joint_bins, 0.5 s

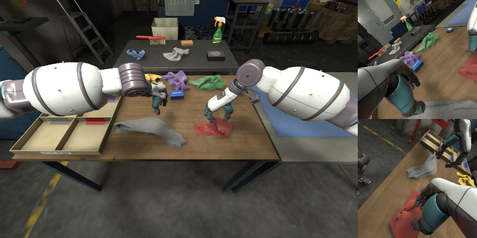R joints 87 55 -67 111 86 -75 -34, 624 -196 900, -1 -25 -97, 8 96 -25, 34, tips 21 31 153, 30 85 155, 6 85 155. L joints 102 50 -88 121 47 -68 62, 672 91 934, -1 0 -100, -96 29 1, 44, tips 22 -25 154, 30 -90 155, 6 -90 155. Torso joints 454. Base. Head 0 50. Camera 206 0 1407, 64 0 -77, 0 -100 0

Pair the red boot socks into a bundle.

99 156 153 119 182 169 79 76 128 128 128 128 128 128 128 128 128 128 128 128 128 128 128 128 94 128 128 128 128 128 128 128 128 128 128 128 128 128 128 128
